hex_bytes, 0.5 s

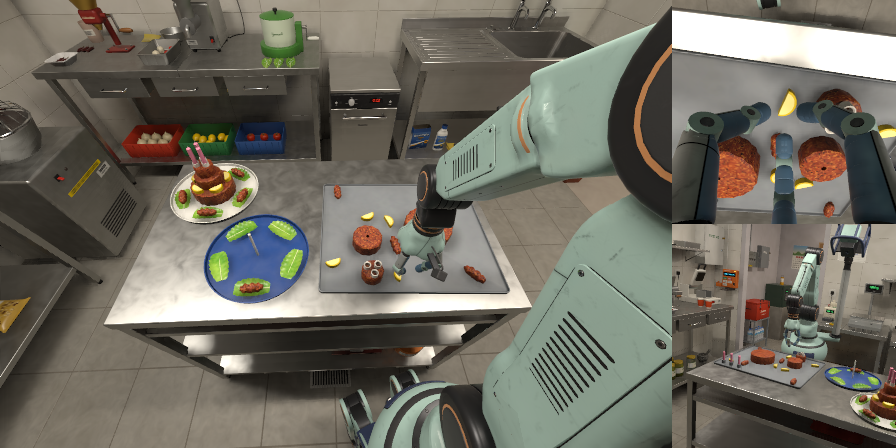R 175 548 313, -1 100 0, -93 -1 37, 30, tips 0 -23 146, 19 11 146, -20 12 146. Base. Head -20 52. Camera 1497, 0 78 62, 100 0 0

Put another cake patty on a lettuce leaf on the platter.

5582D383F8007FD7B8CB3800800800800800800800800800800800800800800
